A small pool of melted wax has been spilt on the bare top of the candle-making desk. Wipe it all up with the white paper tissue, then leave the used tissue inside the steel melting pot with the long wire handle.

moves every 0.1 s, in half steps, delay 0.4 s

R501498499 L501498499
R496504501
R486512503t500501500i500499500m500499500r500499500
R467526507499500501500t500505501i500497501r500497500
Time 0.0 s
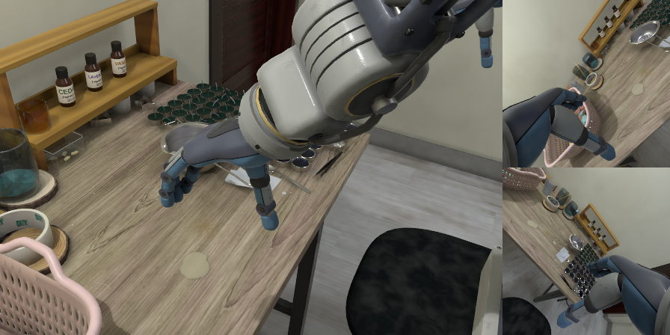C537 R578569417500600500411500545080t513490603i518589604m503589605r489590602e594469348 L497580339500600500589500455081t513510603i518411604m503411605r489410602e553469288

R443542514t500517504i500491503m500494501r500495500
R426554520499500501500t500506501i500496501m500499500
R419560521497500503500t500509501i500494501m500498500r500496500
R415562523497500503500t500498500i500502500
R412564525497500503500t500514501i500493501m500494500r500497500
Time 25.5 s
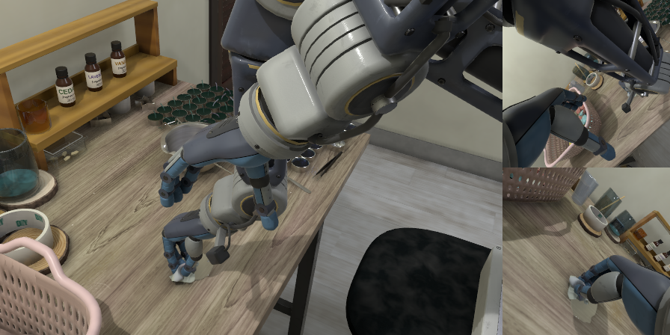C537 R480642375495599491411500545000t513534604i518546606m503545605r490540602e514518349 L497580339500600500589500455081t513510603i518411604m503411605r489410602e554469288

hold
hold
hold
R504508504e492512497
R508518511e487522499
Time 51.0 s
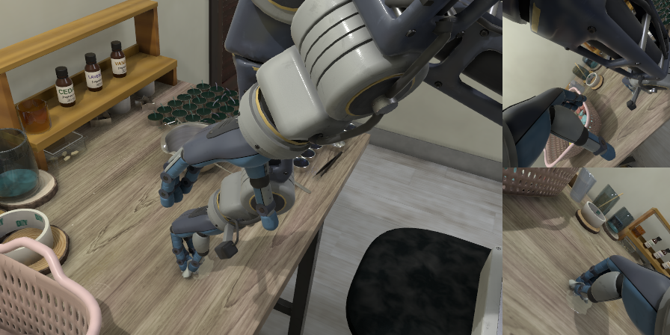C537 R483644378495599491411500545000t513534604i518545606m504544605r490539602e513521350 L497580339500600500589500455081t513510603i518411604m503411605r489410602e554470288

R503488503e500494494
R497480500e503486492
R492468500e506478486
R487462499e510472484
R489466500
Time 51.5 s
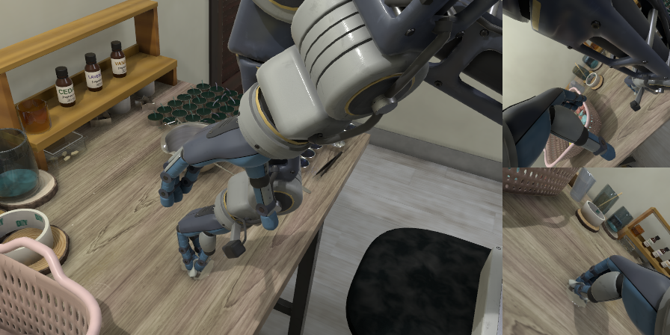C537 R485644379495599491411500545000t513534604i518545606m504544605r490539602e513520350 L497580339500600500589500455081t513510603i518411604m503411605r489410602e554469288

R492474500
R497484500
hold
R501498499
hold
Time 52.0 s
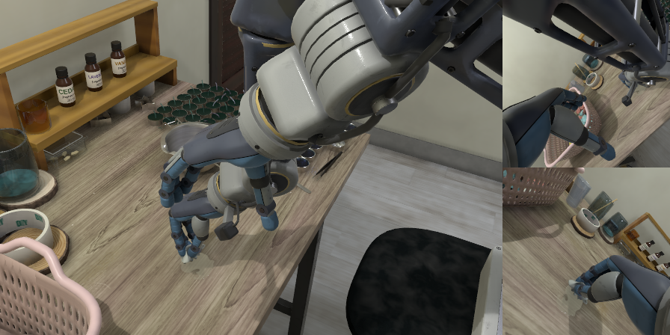C537 R482636379495599491411500545000t513534604i518545606m504544605r490539602e515515347 L497580339500600500589500455081t513510603i518411604m503411605r489410602e554470288

hold
hold
R499504501
R494512503
R490520507
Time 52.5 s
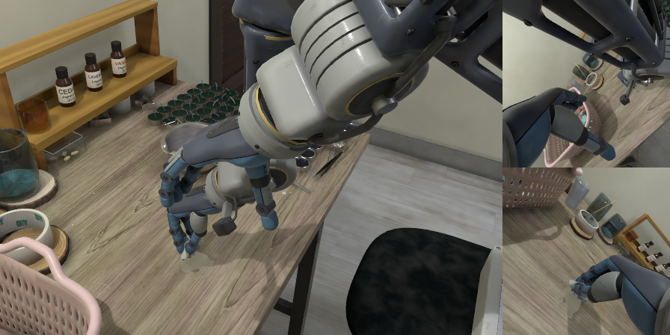C537 R482635379495599491411500545000t513534604i518545606m504544605r490539602e516513347 L497580339500600500589500455081t513510603i518411604m503411605r489410602e554469288

R489526511
R493526513
R497524508
R500520506
R500514506
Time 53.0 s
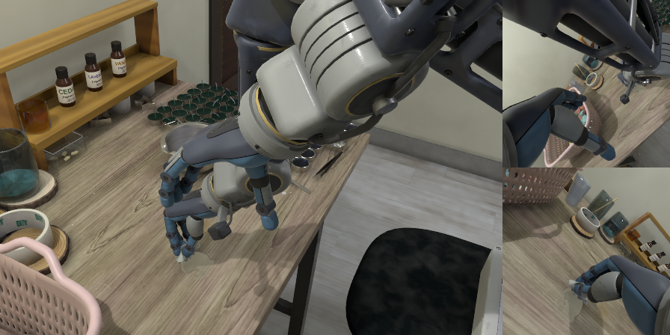C537 R480639380495599491411500545000t513534604i518545606m504544605r490539602e515516348 L497580339500600500589500455081t513510603i518411604m503411605r489410602e554469288

R504508510
R507500513
R506498511
R501498510e506500517
R500498508
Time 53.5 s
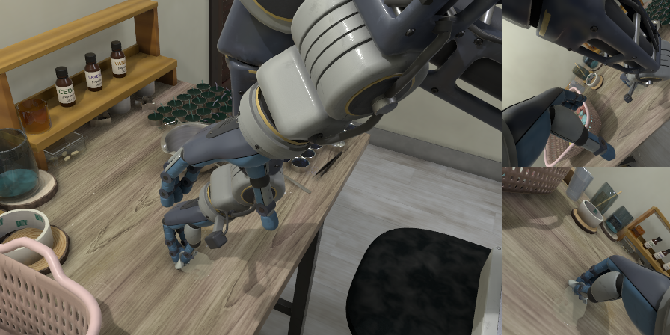C537 R479645383495599491411500545000t513534604i518545606m504544605r490539602e512523350 L497580339500600500589500455081t513510603i518411604m503411605r489410602e554469288

R503498508
R506498506
R506498506
R508498506
R508498506
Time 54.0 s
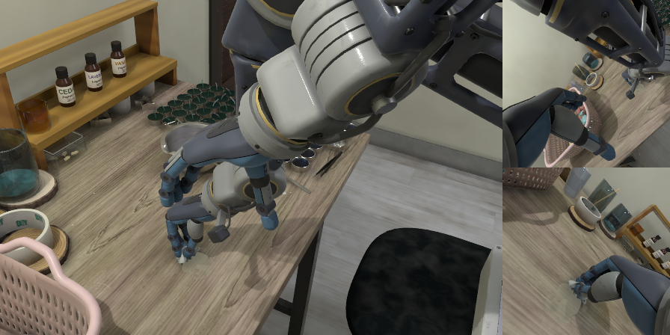C537 R480645386495599491411500545000t513534604i518545606m504544605r490539602e513523353 L497580339500600500589500455081t513510603i518411604m503411605r489410602e554469288

R508498503
R510498501
R511498500
R511498500
R510498499
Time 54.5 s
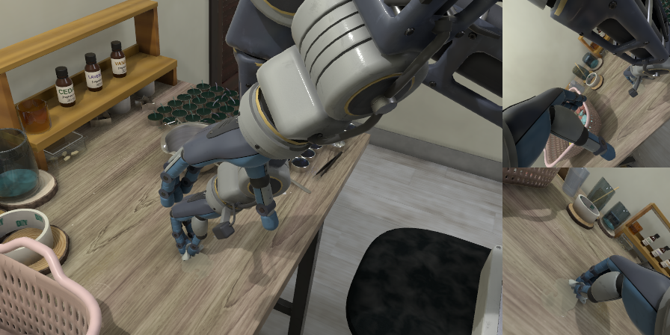C537 R482645388495599491411500545000t513534604i518545606m504544605r490539602e514523355 L497580339500600500589500455081t513510603i518411604m503411605r489410602e554469288

R511498497
R513498496
R511498494
R508498494
R508498494
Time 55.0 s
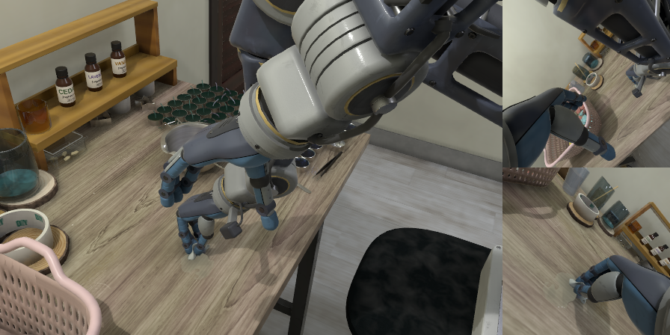C537 R484645388495599491411500545000t513534604i518545606m504544605r490539602e514523355 L497580339500600500589500455081t513510603i518411604m503411605r489410602e554469288

R510498493
R508498492
R506498492
R506498492
R504498490
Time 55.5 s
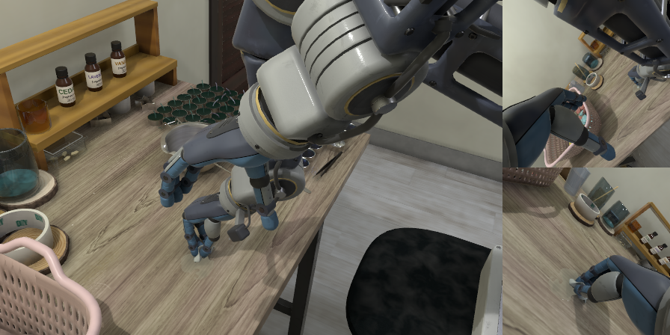C537 R486645387495599491411500545000t513534604i518545606m504544605r490539602e514523354 L497580339500600500589500455081t513510603i518411604m503411605r489410602e554469288

R504498490
R501498490e494502486
R500498492
R499498490
R497498492
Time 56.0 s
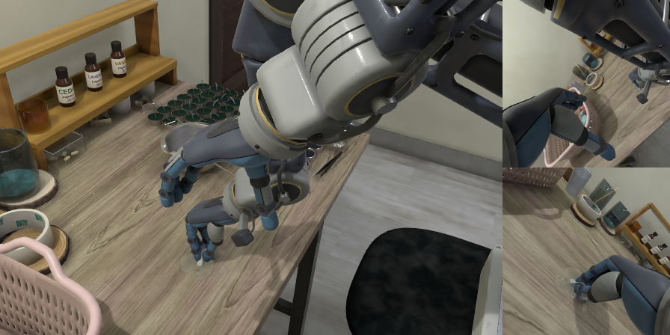C537 R488645384495599491411500545000t513534604i518545606m504544605r490539602e513522353 L497580339500600500589500455081t513510603i518411604m503411605r489410602e554469288

R496498493
R494498494e504496507
R493498493
R493498496
R492498497
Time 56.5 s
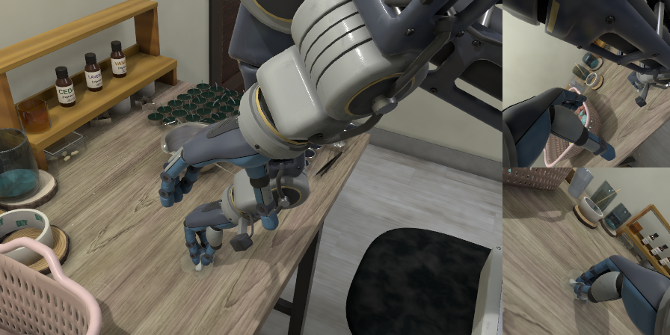C537 R487645382495599491411500545000t513534604i518545606m504544605r490539602e512523350 L497580339500600500589500455081t513510603i518411604m503411605r489410602e554469288

R490498499
R490498499
R492500500
R492498503
R493496504
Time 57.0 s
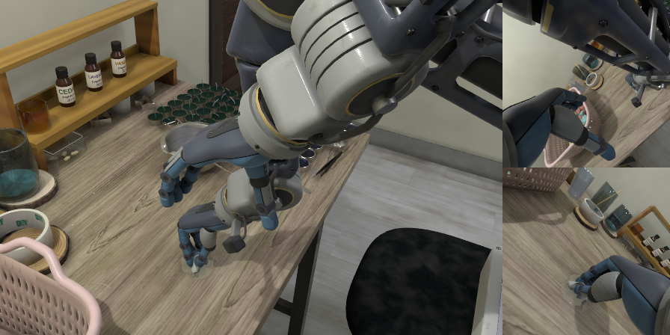C537 R485645381495599491411500545000t513534604i518545606m504544605r490539602e512522350 L497580339500600500589500455081t513510603i518411604m503411605r489410602e554469288

hold
R500498500
hold
hold
hold
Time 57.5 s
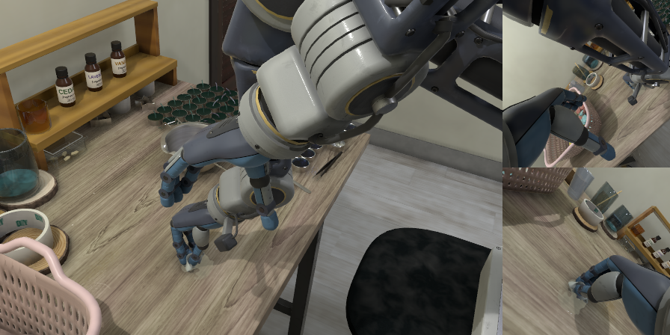C537 R482645382495599491411500545000t513534604i518545606m504544605r490539602e512522350 L497580339500600500589500455081t513510603i518411604m503411605r489410602e554469288

R497498503
R494498506
R493498507
R493498507
R496498507e497504500
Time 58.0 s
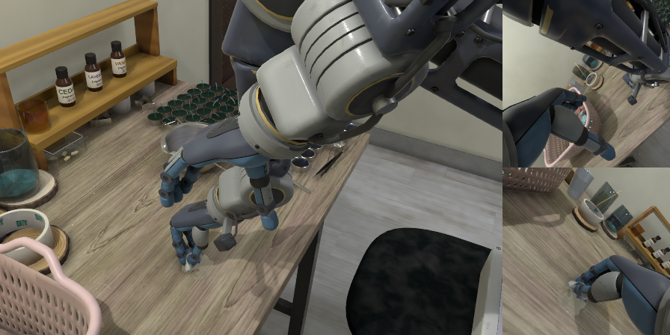C537 R482645382495599491411500545000t513534604i518545606m504544605r490539602e512522350 L497580339500600500589500455081t513510603i518411604m503411605r489410602e554469288

R499498507e499504501
R499498507e500504503
R500500508
R501498507
R504498507e497504497
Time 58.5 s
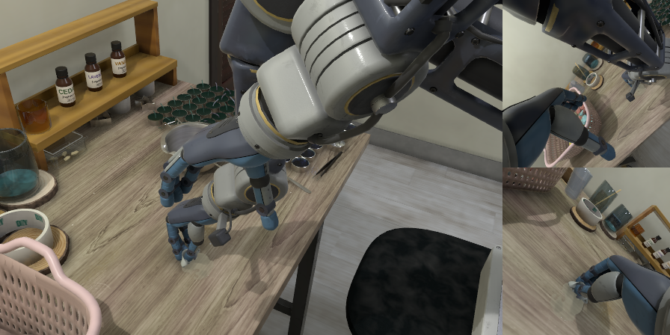C537 R480645384495599491411500545000t513534604i518545606m504544605r490539602e512523351 L497580339500600500589500455081t513510603i518411604m503411605r489410602e554469288

R506498506e496504496
R507498504e500502503
R507498504e501502504
R507498504
R508498503
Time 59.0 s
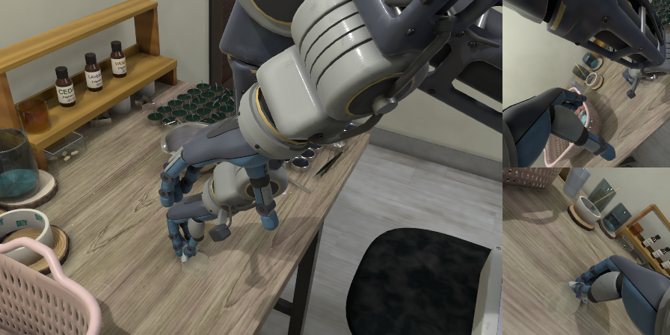C537 R480645387495599491411500545000t513534604i518545606m504544605r490539602e512524351 L497580339500600500589500455081t513510603i518411604m503411605r489410602e554469288

R511498500
R513498499
R513498499
R513498499
R511498497
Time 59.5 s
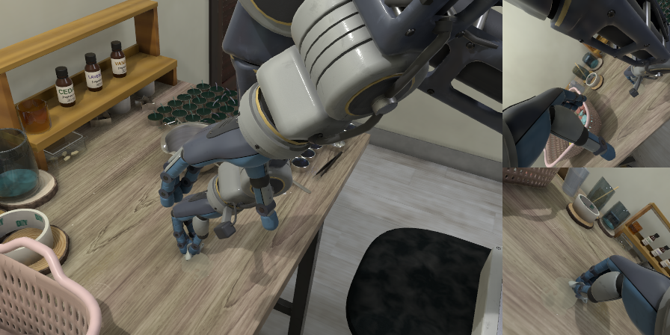C537 R482645388495599491411500545000t513534604i518545606m504544605r490539602e512524352 L497580339500600500589500455081t513510603i518411604m503411605r489410602e554469288

R510498496
R510498496
R510498493
R510498493
R508498492
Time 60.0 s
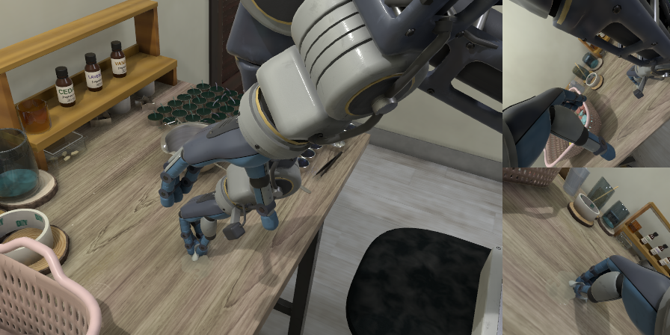C537 R485645387495599491411500545000t513534604i518545606m504544605r490539602e512524352 L497580339500600500589500455081t513510603i518411604m503411605r489410602e554469288

R506498492
R504498490
R504498490
R503498489e503496503
R501498490e506494508
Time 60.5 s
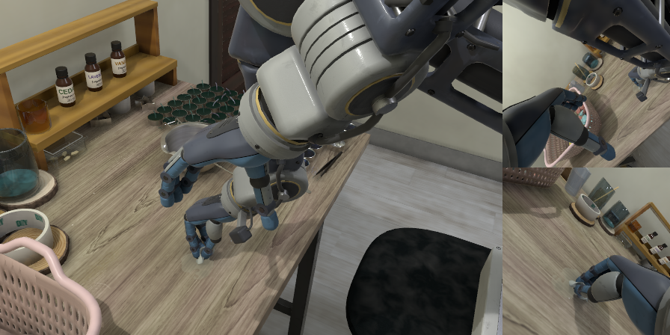C537 R487645386495599491411500545000t513534604i518545606m504544605r490539602e512524351 L497580339500600500589500455081t513510603i518411604m503411605r489410602e554469288

R500498492
R497498492
R494498492e501498501
R494498494e503496506
R494498497e503498506
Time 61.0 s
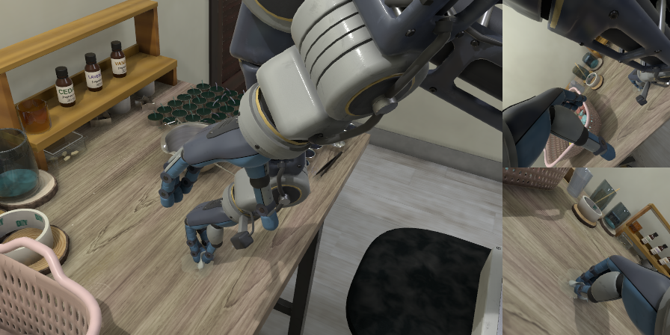C537 R487645383495599491411500545000t513534604i518545606m504544605r490539602e512523351 L497580339500600500589500455081t513510603i518411604m503411605r489410602e554470288

R493498499
R493498499
R492496497
R490498499
R490498501
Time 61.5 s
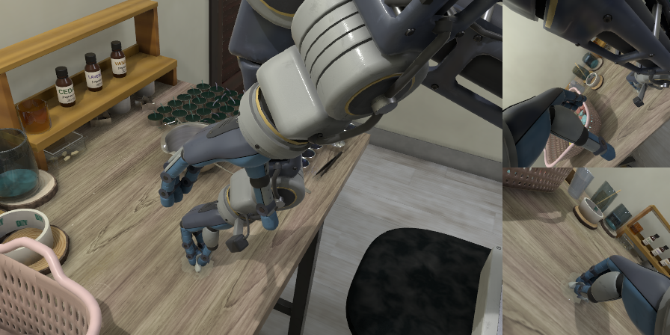C537 R486645382495599491411500545000t513534604i518545606m504544605r490539602e513522351 L497580339500600500589500455081t513510603i518411604m503411605r489410602e554469288

R493498504
R494496503
R497486497
R499476493
R501466490
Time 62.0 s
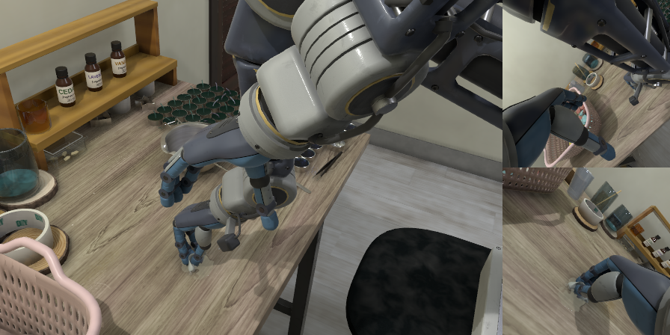C537 R483645382495599491411500545000t513534604i518545606m504544605r490539602e513522351 L497580339500600500589500455081t513510603i518411604m503411605r489410602e554469288

R501460487
R500464486
R500474486
R500486492
hold
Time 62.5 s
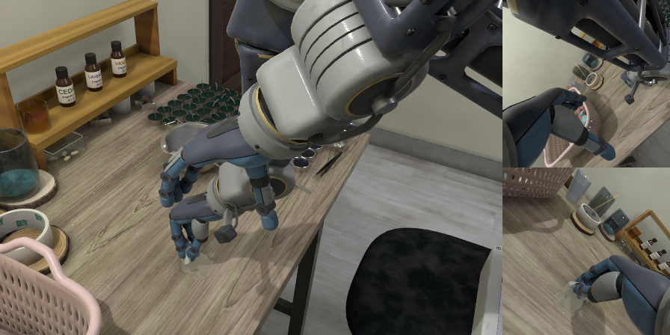C537 R482638381495599491411500545000t513534604i518545606m504544605r490539602e515516348 L497580339500600500589500455081t513510603i518411604m503411605r489410602e554469288

hold
R497508506
R493520513
R493528518
R492530520
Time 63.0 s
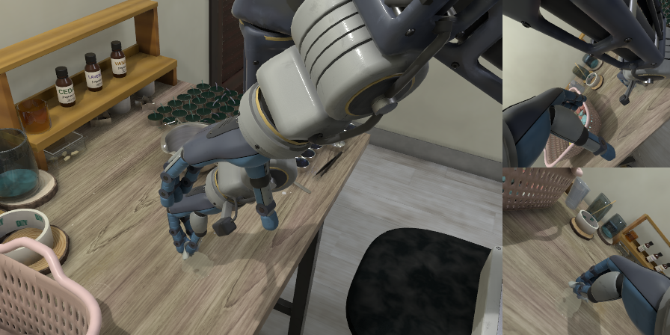C537 R482635379495599491411500545000t513534604i518545606m504544605r490539602e516513346 L497580339500600500589500455081t513510603i518411604m503411605r489410602e554469288

R493532516
R497528508
R504516501
R510506496e501504510
R511500492
